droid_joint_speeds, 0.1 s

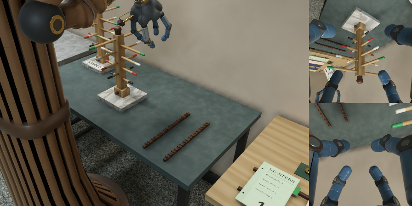R joints -3 -33 1 136 -4 -81 -18, 386 -250 1209, 37 -6 -93, 88 35 32, 60, tips 0 -40 179, 40 0 178, 0 40 179, -39 0 179. L joints -49 -54 42 120 64 -58 -109, 332 324 1166, 24 -49 -84, 37 84 -39, 120, tips 0 70 179, 70 0 179, 0 -70 179, -69 0 179. Torso joints 842. Camera -573 -857 1657, 70 44 -56, 53 -84 1

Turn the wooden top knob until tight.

[0.06, -0.18, 0.49, 0.02, 0.45, 0.17, -0.39, 0.70, 0.000, 0.000, 0.000, 0.000, 0.000, 0.000, 0.000, 0.000, 0.000, 0.000, 0.000, 0.000, 0.00, 0.00, 0.00, 0.00, 0.00, 0.00, 0.00, 0.39, 0.000, 0.000, 0.000, 0.000, 0.000, 0.000, 0.000, 0.000, 0.000, 0.000, 0.000, 0.000, 0.000]
